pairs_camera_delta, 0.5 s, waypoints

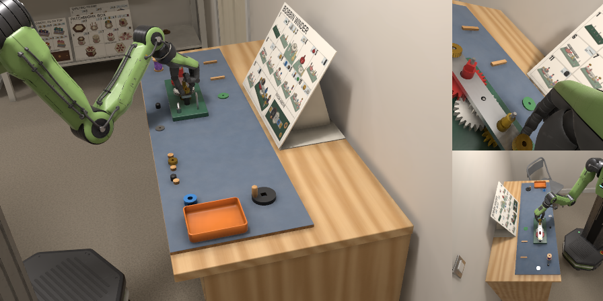R -122 -189 1568, 6 84 54, 82 -35 45, 9, tips 11 30 125, 18 62 126, 7 45 69, -10 41 62. Base. Camera 780, -6 -83 -55

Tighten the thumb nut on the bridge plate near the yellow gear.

position x=+0 y=+0 z=+0 rotation rx=+0.0 ry=+0.0 rz=+0.0 grip=+7 thumb thumb_x=+5 thumb_y=-5 thumb_z=-1 index index_x=-4 index_y=+4 index_z=+0 middle middle_x=+0 middle_y=+0 middle_z=-1 ring ring_x=+0 ring_y=+0 ring_z=+0 | base forward=+0 left=+0 turn_left=+0.0
